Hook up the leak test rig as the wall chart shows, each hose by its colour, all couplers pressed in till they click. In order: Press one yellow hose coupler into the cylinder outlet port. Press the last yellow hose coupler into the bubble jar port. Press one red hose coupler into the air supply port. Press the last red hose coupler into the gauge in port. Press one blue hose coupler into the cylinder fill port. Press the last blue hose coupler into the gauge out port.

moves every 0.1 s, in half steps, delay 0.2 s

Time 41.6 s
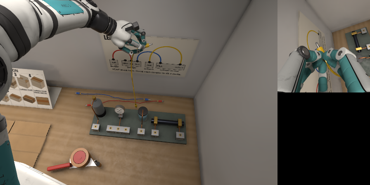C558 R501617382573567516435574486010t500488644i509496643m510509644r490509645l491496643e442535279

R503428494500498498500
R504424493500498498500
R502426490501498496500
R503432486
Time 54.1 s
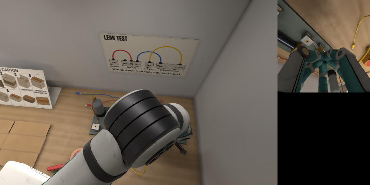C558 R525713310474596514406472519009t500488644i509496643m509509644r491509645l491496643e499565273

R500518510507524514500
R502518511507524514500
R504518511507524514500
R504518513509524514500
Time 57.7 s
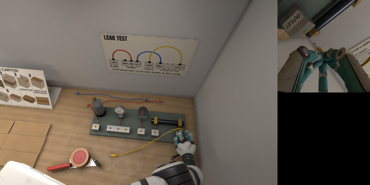C558 R563733325506535593506407535009t500488644i509496643m509508644r491509645l491496643e519618254

R496496499
hold
R496498499
hold
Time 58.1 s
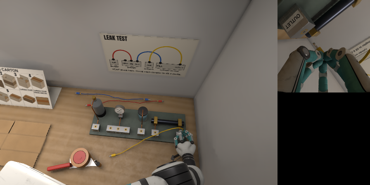C558 R563733325506536593506407535009t500488644i509496643m509508644r491509645l491496643e519617254

hold
hold
hold
R498500498500500502500
R500502498497500504500
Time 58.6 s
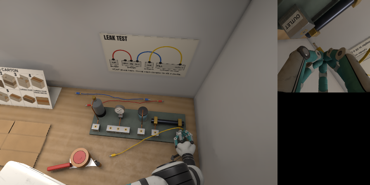C558 R563733325506536593506407535009t500488644i509496643m509508644r491509645l491496643e519617254

R501506496495500503500
R501510496495500503500
R499512496495500505500
R498512498495500505500
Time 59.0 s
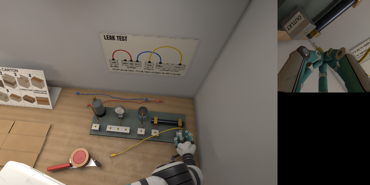C558 R563734324505538592508408537009t500488644i509496643m509508644r491509645l491496643e519618254

R500512500495500503500
R498514500
R498510498
R496506497
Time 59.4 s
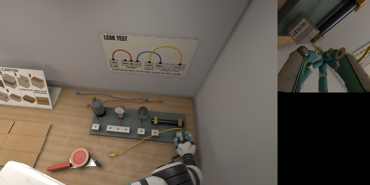C558 R563738324504541591511409540009t500488644i509496643m509508644r491509645l491496643e519621254

hold
R498498500
hold
hold
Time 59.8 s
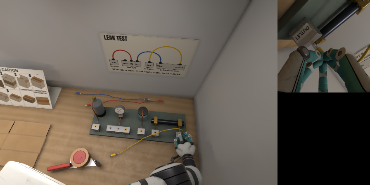C558 R563739324504541591511409540009t500488644i509496643m509508644r491509645l491496643e519622254

R496500499
hold
R496502499
R498504498
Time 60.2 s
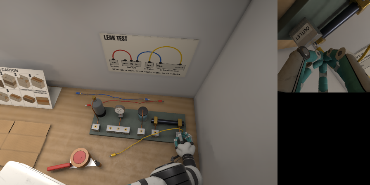C558 R563740324504541591511409541009t500488644i509496643m509508644r491509645l491496643e519622254

R498504498
R498504498
R496506499
R496506499
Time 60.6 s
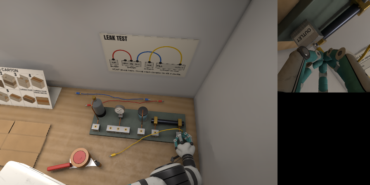C558 R563741324504541591511409540009t500488644i509496643m509508644r491509645l491496643e519623254

R496504499
R498504500
R498504500m493495496
hold
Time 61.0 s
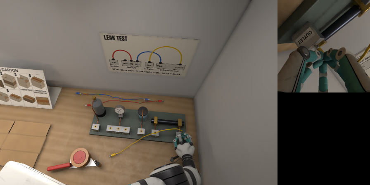C558 R563742324504541591511409540009t500488644i509496643m509509644r491509645l491497643e518625254

hold
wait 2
R498502498
hold
R496504497
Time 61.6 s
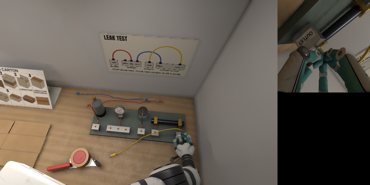C558 R563743324504541591511409540009t500488644i509497643m509509644r491510645l491497643e518625254

hold
R496506499
R496508499
R496508499
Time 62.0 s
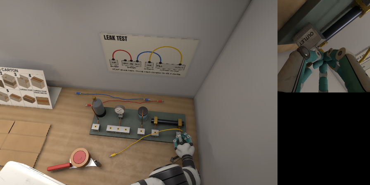C558 R563743324504541591510409540010t500488644i509497643m509509645r491510645l491497642e518626253

R498506500
hold
R496502499
Rl504501498
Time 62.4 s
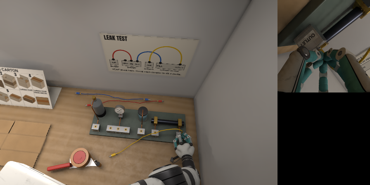C558 R563744324504541591510409540010t500488644i509497643m509509645r491511645l491497642e518627253

hold
hold
R498504500
R498506500
